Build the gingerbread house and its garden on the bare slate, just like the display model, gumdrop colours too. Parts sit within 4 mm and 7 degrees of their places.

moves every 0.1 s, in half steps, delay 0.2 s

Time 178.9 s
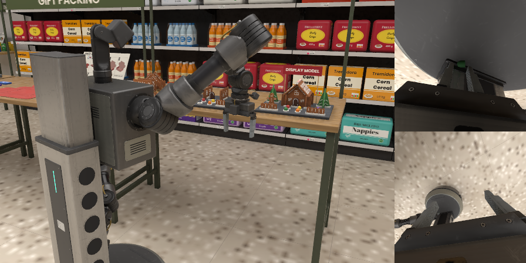C518 R541605575500600500576500435110e540509517 L386749556481589459590499456031e383659639

L500504496503520499500
L498508495500512500500
L497510497
L495512496
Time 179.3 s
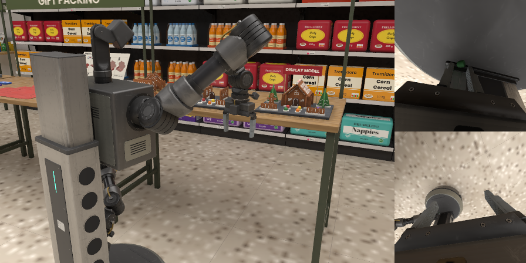C518 R541605575500600500576500435110e540509517 L387749555474591466579500439031e388660634

L495512496
L498510495
L499506497
L499506497
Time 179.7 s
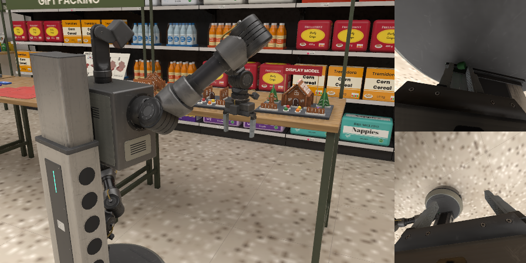C518 R541605575500600500576500435110e540509517 L386752554473590467578500437031e388661632

hold
hold
hold
L500500500500500500482
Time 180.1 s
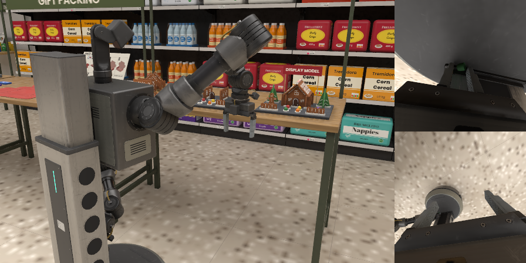C518 R541605575500600500576500435110e540509517 L386753554473590467578500437031e388661631

hold
hold
hold
hold
hold
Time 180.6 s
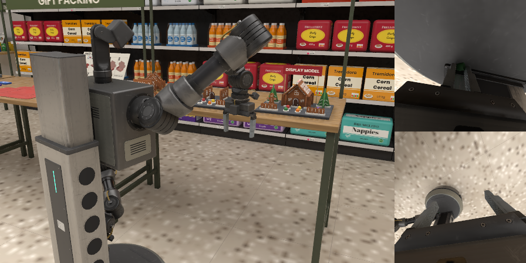C518 R541605575500600500576500435110e540509517 L386753554473590467578500437021e388661631

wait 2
L500494504
L505486508
L506478517500498500500
L507470528500494500500
L506456547500488500500
L507442569500484500500
